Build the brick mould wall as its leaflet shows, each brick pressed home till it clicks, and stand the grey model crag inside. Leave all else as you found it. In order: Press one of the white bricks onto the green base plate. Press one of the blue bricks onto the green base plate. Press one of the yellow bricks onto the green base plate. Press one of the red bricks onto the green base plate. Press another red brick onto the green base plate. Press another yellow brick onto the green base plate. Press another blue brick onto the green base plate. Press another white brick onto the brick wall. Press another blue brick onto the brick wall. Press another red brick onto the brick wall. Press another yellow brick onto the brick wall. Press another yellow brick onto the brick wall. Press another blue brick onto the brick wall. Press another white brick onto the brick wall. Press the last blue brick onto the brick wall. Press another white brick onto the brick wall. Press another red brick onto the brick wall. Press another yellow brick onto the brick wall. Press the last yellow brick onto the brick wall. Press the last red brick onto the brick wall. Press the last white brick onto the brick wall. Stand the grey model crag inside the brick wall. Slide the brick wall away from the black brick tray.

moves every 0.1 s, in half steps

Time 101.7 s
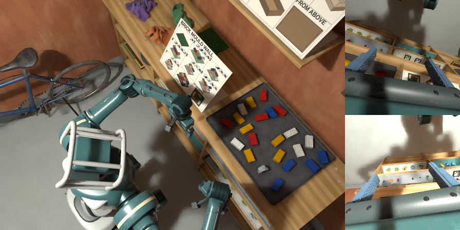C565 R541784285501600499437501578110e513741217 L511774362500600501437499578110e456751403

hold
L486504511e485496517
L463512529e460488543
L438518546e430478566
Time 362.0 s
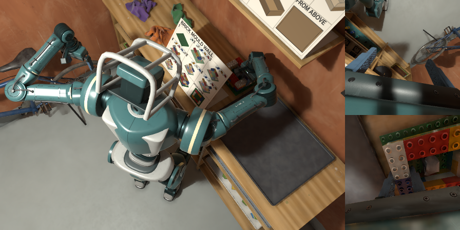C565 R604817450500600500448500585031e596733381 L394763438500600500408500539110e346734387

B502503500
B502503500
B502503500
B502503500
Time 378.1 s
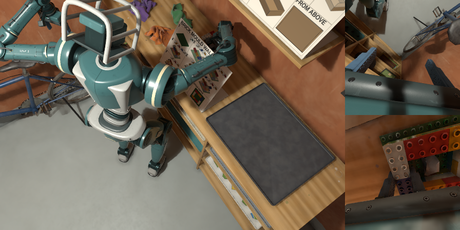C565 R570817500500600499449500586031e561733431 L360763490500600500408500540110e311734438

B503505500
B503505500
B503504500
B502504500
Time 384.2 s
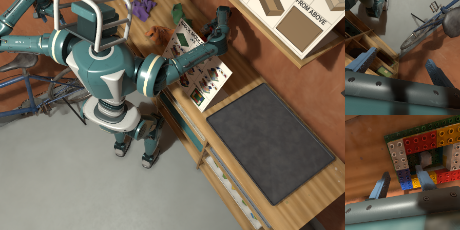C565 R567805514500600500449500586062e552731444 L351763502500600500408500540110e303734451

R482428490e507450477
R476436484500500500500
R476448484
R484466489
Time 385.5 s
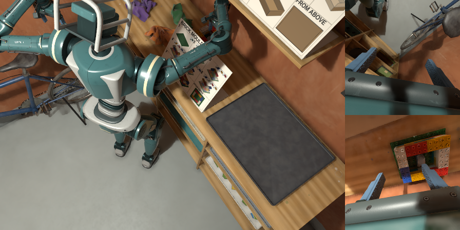C565 R563792511500600500449500586082e554721438 L351763502500600500408500540110e303734451

done
